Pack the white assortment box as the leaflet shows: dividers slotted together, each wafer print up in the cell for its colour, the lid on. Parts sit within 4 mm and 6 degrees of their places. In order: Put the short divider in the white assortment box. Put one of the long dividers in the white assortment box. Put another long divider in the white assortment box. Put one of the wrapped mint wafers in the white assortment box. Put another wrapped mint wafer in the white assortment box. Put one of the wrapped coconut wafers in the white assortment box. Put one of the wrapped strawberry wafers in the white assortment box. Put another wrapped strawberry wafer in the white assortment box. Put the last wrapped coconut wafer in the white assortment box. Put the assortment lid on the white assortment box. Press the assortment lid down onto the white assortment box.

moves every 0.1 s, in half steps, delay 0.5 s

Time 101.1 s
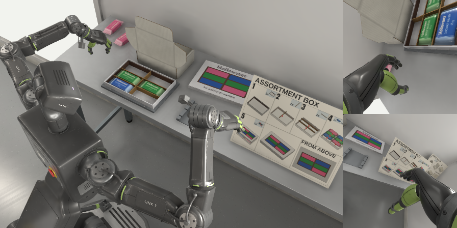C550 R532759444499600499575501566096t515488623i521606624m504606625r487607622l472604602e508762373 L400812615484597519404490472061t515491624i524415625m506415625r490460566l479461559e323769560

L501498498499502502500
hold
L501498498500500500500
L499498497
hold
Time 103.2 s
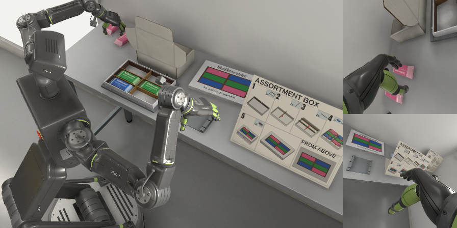C550 R512759460499600499586501550096t515488623i521606624m504606625r487607622l472604602e475762395 L416813653488597521401489492061t515491624i524415625m506415625r490460566l479461559e329769614

hold
hold
hold
hold
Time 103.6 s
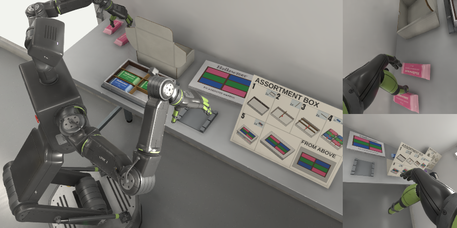C550 R506759467499600499589501545096t515488623i521606624m504606625r487607622l472604602e464762403 L423813666489597522401489498061t515491624i524415625m506415625r490460566l479461559e334769632

hold
hold
hold
L508496497494520499500
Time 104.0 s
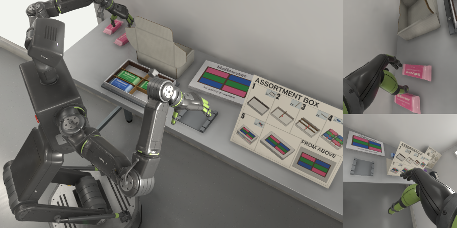C550 R507759466499600500590501544096t515488623i521606624m504606625r487607622l472604602e464762404 L424812665489597522401489499061t515491624i524415625m506415625r490460566l479461559e334769633

L516496500486540498500
L520496501482550499500
L522496501480552499500
L524500502480554497500
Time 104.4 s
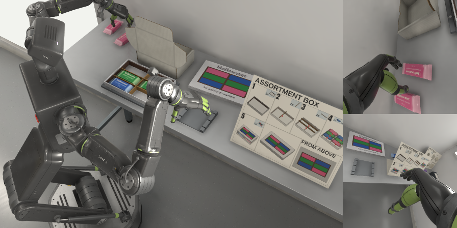C550 R506759467499600499590501544096t515488623i521606624m504606625r487607622l472604602e464762404 L423813666489597522401489498061t515491624i524415625m506415625r490460566l479461559e334769633

L524506500482554497500
L520520499486544498500
L514532498490532499500
L504522499494518499500
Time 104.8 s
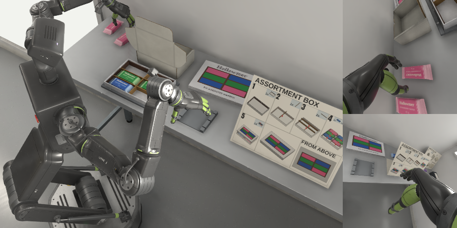C550 R506759467499600500590501544096t515488623i521606624m504606625r487607622l472604602e464762404 L426812666494599516403491523061t515491624i524415625m506415625r490460566l479461559e340769634

hold
L498498500
hold
hold
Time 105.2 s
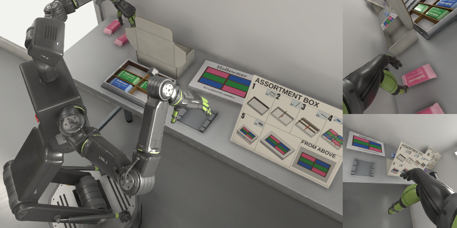C550 R507759467499600500590501544096t515488623i521606624m504606625r487607622l472604602e464762404 L432815666500600503418498557061t515491624i524415625m506415625r490460566l479461559e355771637

hold
L491524507500500502500
L486550512
L489558508
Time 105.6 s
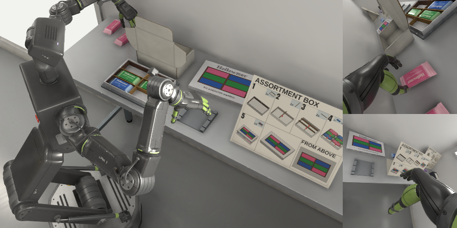C550 R506759467499600500590501544096t515488623i521606624m504606625r487607622l472604602e464762404 L433818666501600500423501564061t515491624i524415625m506415625r490460566l479461559e359772637

L495548503
L498526500502500500500
hold
hold
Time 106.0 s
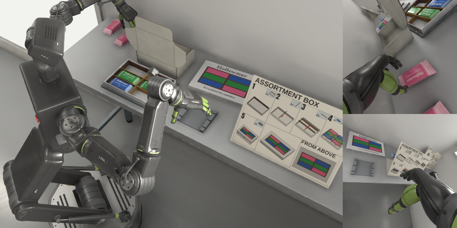C550 R506759466499600500590501544096t515488623i521606624m504606625r487607622l472604602e464762404 L432821667499600500423500564061t515491624i524415625m506415625r490460566l479461559e360773637

hold
L498498500
hold
hold
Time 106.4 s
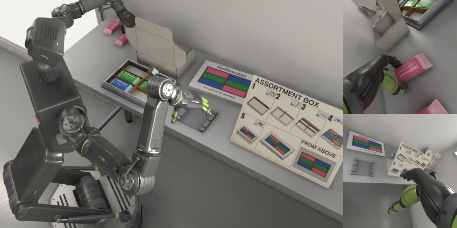C550 R506759467499600500590501544096t515488623i521606624m504606625r487607622l472604602e464762404 L431830667499600500423499564061t515491624i524415625m506415625r490460566l479461559e360776636

hold
Lt500495500i500505500m500505500
hold
Lt500495500i500505500m500505500
Lt500496500i500505500m500505500
Lt500496500i500505500m500505500
Lt500496500i500505500m500505500
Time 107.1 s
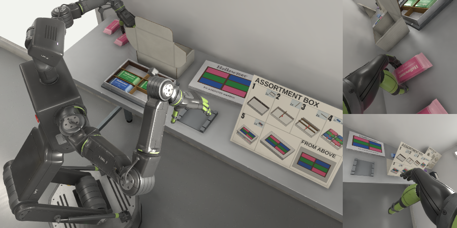C550 R506759467499600500590501544096t515488623i521606624m504606625r487607622l472604602e464762404 L431830668499600500423499564061t515491624i524416625m506416625r490460566l479461559e360776636

Lt500501500i500501500m501500500
Lt501488498i499505499m500505498r500500499l500500499
Lt502476495i499510498m500510497r500500497l501500497
Lt503467492i499515497m499514496
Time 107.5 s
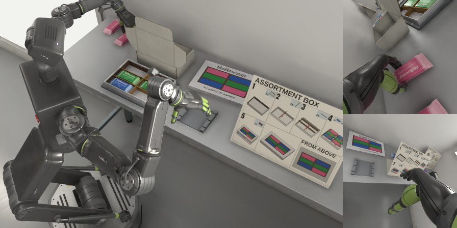C550 R506759467499600500590501544096t515488623i521606624m504606625r487607622l472604602e464762404 L431830668499600500423499564048t515485624i524422625m506422625r490460566l479461559e360776636

L498494498t502469492i499515497m499514496r500500497l501499497
L498488498t502469492i498517497m499516496r500500497l501499497
L498478500e502488502
L498468500r500500497l500500498e502484502
L496452497e496482501
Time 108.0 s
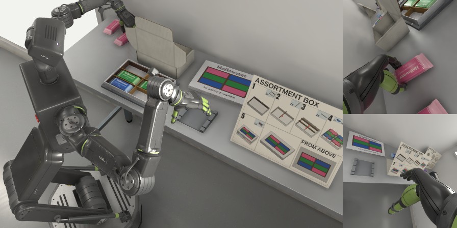C550 R506759467499600500590501544096t515488623i521606624m504606625r487607622l472604602e464762404 L431830668499600500423499564044t515484624i523424625m506424625r490460565l479461558e360776636

L493436493t503468491r500499497l500500498e490482501
L480418485e475474502
L461400474500502500500
L447392464i499517496r500499499l500499499
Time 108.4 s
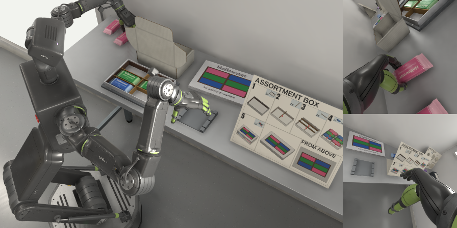C550 R506759467499600500590501544096t515488623i521606624m504606625r487607622l472604602e464762404 L431828668499600500423499564043t515483624i523425625m506425625r490460561l479460555e360775636

L441388459500502500500
L447394446500496500500
L456404427502488500500r499499499l500499499
L472422405508476503500
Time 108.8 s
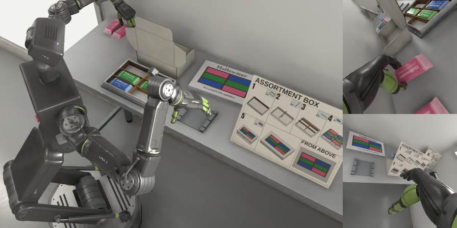C550 R507759467499600500590501544096t515488623i521606624m504606625r487607622l472604602e464762404 L429815666499600501423499564043t515483624i523425626m506425625r490459558l479460553e357771637

L489444385510462501500
L505468371512452500500
L515488367514448500500
L523498368514446500500
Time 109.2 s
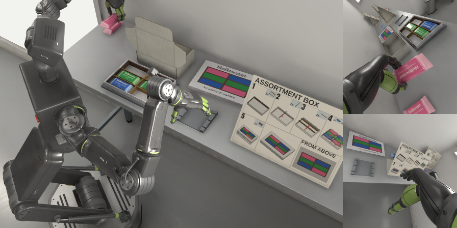C550 R506759467499600500590501544096t515488623i521606624m504606625r487607622l472604602e464762404 L418793658500600501423499564043t515483624i523425626m506425625r490459557l478459552e344766635

L527500369514446500500
L527502369514446500500e590464521
L527502369512444500500
L527500373512446500500e666416500
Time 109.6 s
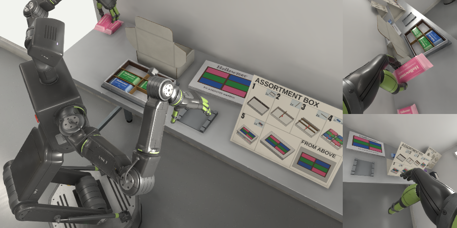C550 R506759467499600500590501544096t515488623i521606624m504606625r487607622l472604602e464762404 L415780635497600509409494542043t515483624i523425626m506425625r490458556l478458551e331766632

L526502376512448502500e672384471
L524502380512448502500e662354429
L522500380512448500500e642340387
L523502382514448500500e627350353
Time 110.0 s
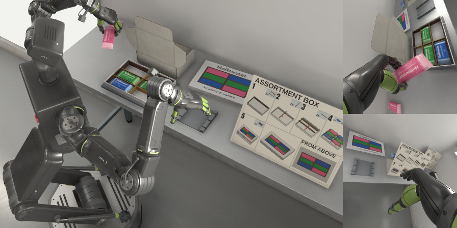C550 R506759466499600500590501544096t515488623i521606624m504606625r487607622l472604602e464762404 L420781608491598519401490503043t515483624i523425626m506425625r490458556l478458551e341762634

L533516386514448500500e618384329
L547534398512448500500e610432332
L564562435508456501500e599492375
L576584475504466501500
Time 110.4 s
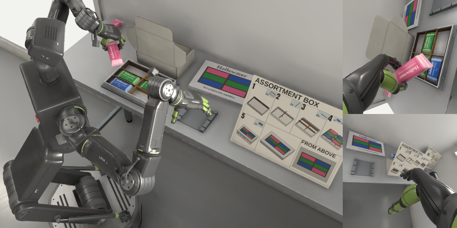C550 R507759467499600499590501544096t515488623i521606624m504606625r487607622l472604602e464762404 L426781581481595524407491464043t515483624i523425626m506425625r490458556l478458551e376738629

L576596505500476498500
L566592516498484498500
L543580512498492498500
L519560505498498498500
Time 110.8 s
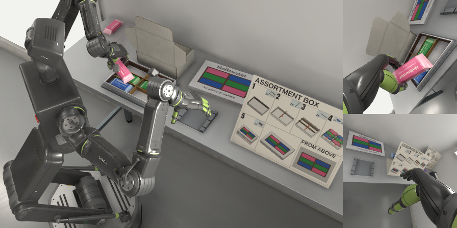C550 R507759466499600500590501544096t515488623i521606624m504606625r487607622l472604602e464762404 L433785557471592526428497431043t515483624i523425626m506425625r490458556l478458551e402713595

L504532501
L498510500t502468491r500499499
hold
hold
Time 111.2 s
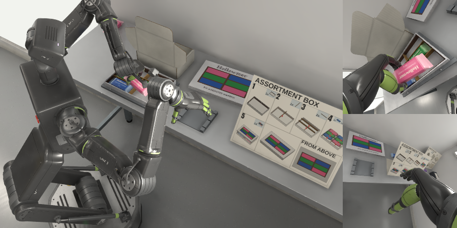C550 R507759467499600500590501544096t515488623i521606624m504606625r487607622l472604602e465762404 L449804555465591522444498417043t515483624i523425626m506425625r490458556l478458551e418724584

hold
hold
hold
hold
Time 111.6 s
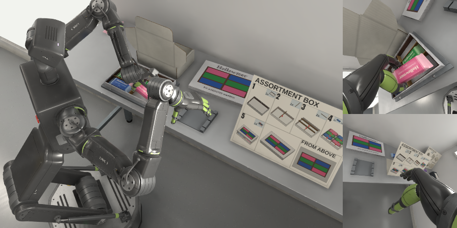C550 R507759466499600500590501544096t515488623i521606624m504606625r487607622l472604602e464762404 L452812555466592521445499417043t515483624i523425626m506425625r490458556l478458551e422729583

hold
L495496503500498500500
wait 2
L498500502
L501512506501500506500
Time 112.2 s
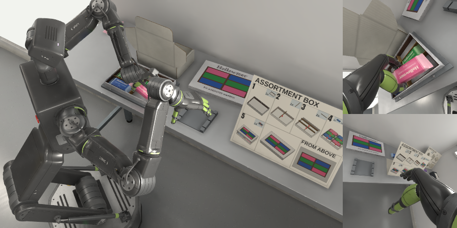C550 R507759466499600500590501544096t515488623i521606624m504606625r487607622l472604602e464762404 L452812555466592521445498417043t515483624i523425626m506425625r490457556l478458551e422729583

L505526509502500512500
L503530507503500508500
L502526502e514526498
L500520498e514528502
L500514498e512526504
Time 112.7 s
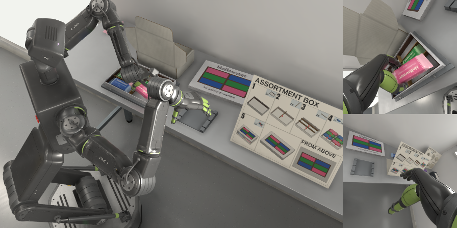C550 R507759466499600500590501544096t515488623i521606624m504606625r487607622l472604602e464762404 L451812556466592521445498416043t515483624i523425626m506425625r490457556l478458551e422729584

L500508500
hold
L498498500
hold
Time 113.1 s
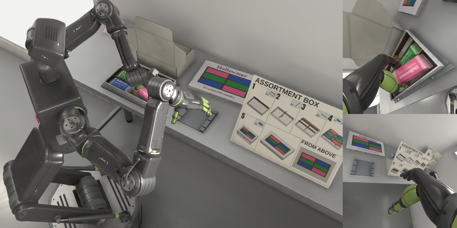C550 R507759466499600500590501544096t515488623i521606624m504606625r487607622l472604602e464762404 L452818557460589522446497416043t515483624i523425626m506425625r490457556l478458551e425734583

Lt501476495i499512498m500512497
L498496502t500492499i500504499m500504499
L498494502t500501500i500499500m500499500
Lt500503500i500497500m500497500
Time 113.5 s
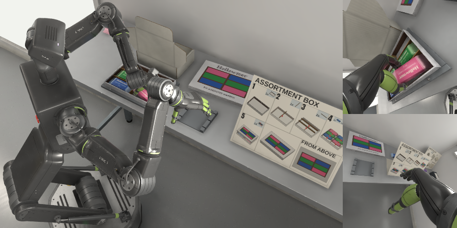C550 R507759466499600500590501544096t515488623i521606624m504606625r487607622l472604602e464762404 L453821557461589522446497416043t515483624i523425626m506425625r490457556l478458551e427738584

Lt500504500i500495500m500495500
Lt500509500i500490500m500490500r500502504l500501504
L496496501t501507500i500493500m500493500r500501503l500501503
L496482501t501503500m500496500r500502507l501502506
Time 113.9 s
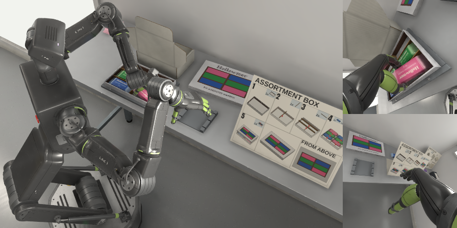C550 R507759466499600500590501544096t515488623i521606624m504606625r487607622l472604602e464762404 L453820557461589522446497416045t514484624i524424625m506424625r490457556l478458551e427737584

L498466500r500501504l500500503
L498460500i500501500l500500503
L498466502t500499500r500500502l500500502
L496480501r500500502
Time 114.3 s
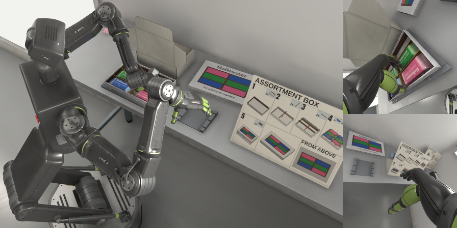C550 R507759466499600500590501544096t515488623i521606624m504606625r487607622l472604602e464762404 L453820557461589522446497416059t514491625i524416626m506417626r490458558l478459553e427737584

Lr500500502
Lr500500502l501500501
L498498502r500500502
B499499499
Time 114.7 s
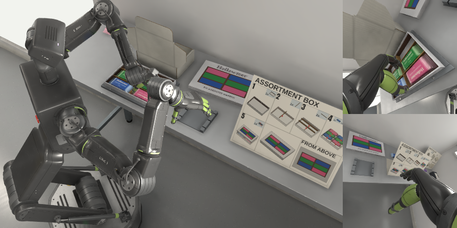C550 R507759466499600500590501544096t515488623i521606624m504606625r487607622l472604602e464762404 L453814557461589522446497416062t515492624i524415626m506415626r490460562l478460557e425734584

Ll500501501 B494496490
B484489473
B474482456
B467477444
B463476439
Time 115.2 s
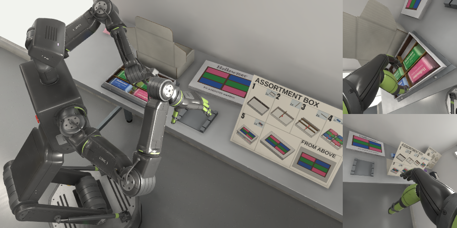C550 R507759466499600500590501544096t515488623i521606624m504606625r487607622l472604602e464762404 L453812557461589522446497416061t515491624i524415626m506415626r490460566l479460559e424733585

L498498498 B465477442
B472481453
B482488469
B492496487
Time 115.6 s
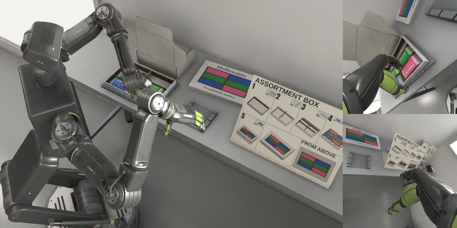C550 R498759447499600499593501536096t515488623i521606624m504606625r487607622l472604602e453762391 L453812542463589525438496422061t515491624i524415626m506415626r490460566l478461560e426733574

hold
hold
hold
hold
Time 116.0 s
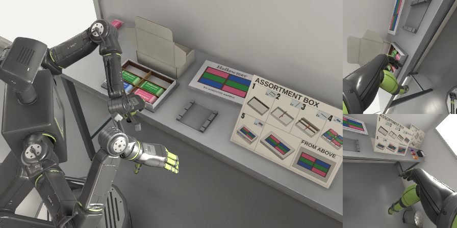C550 R477759412499600501598500521096t515488623i521606624m504606625r487607622l472604602e425762365 L448812513468589532426497432061t515491624i524415626m506415626r490460566l478461560e428733550

hold
hold
hold
hold
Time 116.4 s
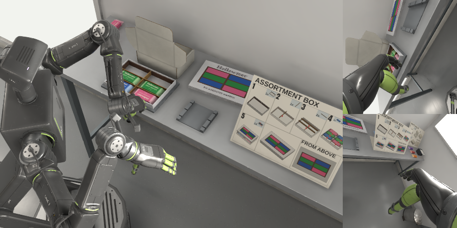C550 R478759413499600500598501520096t515488623i521606624m504606625r487607622l472604602e421762363 L449812514467589531426496433061t515491624i524415626m506415626r490460566l478461560e428733548

hold
L500472520500502500500
L505442542500504500500
L507416564500506500500
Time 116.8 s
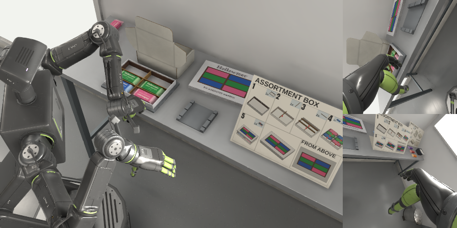C550 R477759411499600500598501520096t515488623i521606624m504606625r487607622l472604602e420762362 L448812512468589532426497433061t515491624i524415626m506415626r490460566l478461560e428733547

L509402575500508500500e444446571
L511394581500508500500e422424555
L514394583500508500500e413422544
L513392581500508500500e419446548
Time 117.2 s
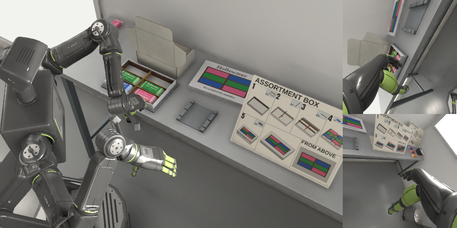C550 R477759411499600500598501520096t515488623i521606624m504606625r487607622l472604602e420762362 L449808515468589532425497434061t515491624i524416626m506415626r490460566l478461560e427732549

L511392579502508500500
L512394583502508500500
L514394583500508500500
L514394583500508500500
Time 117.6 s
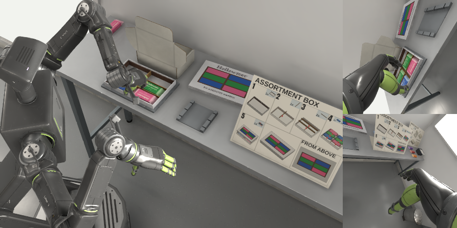C550 R477759412499600500598501520096t515488623i521606624m504606625r487607622l472604602e420762362 L452788531470589533422496438061t515491624i524416626m506415626r490460566l478461560e415720563

L512394583502508498500e455490527
L507402592502500496500e458492523
L500416603501488494500e466498522
L491444616501472490500e471506528
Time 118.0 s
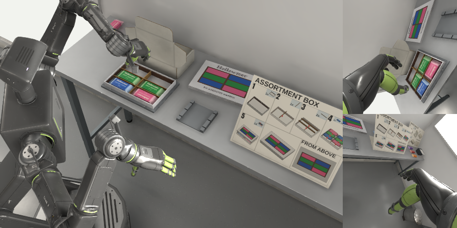C550 R477759411499600500598501520096t515488623i521606624m504606625r487607622l472604602e420762362 L455765549472589535418496443061t515491624i524416626m506415626r490460566l478461560e399712574

L482470625500458486500e473512529
L474498622502448484500e477516531
L471516610502442484500e481520530
L470524602500442484500
